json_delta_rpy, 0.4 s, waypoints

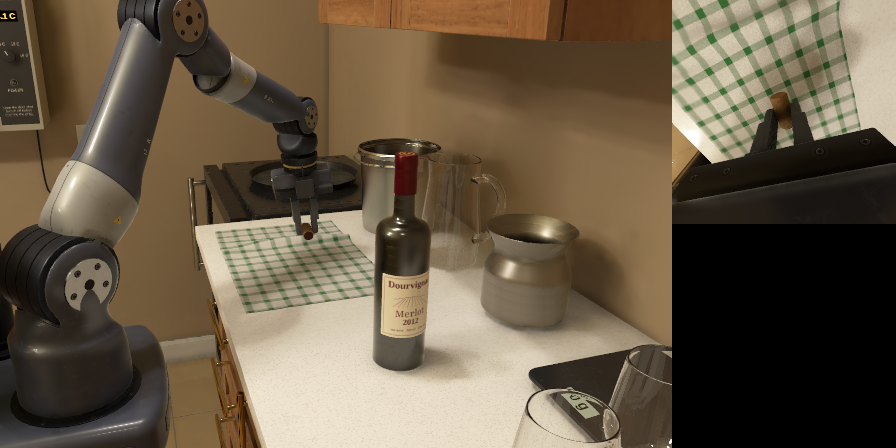R 471 319 73, 10 4 -99, 99 -12 9, 20. Camera 171 -780 480, 29 90 -33, 95 -31 1

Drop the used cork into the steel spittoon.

{"arm": {"position": {"x": 59.9, "y": -90.3, "z": 60.6}, "rotation": {"roll": 6.9, "pitch": -12.0, "yaw": -21.2}, "grip": 0.12}}
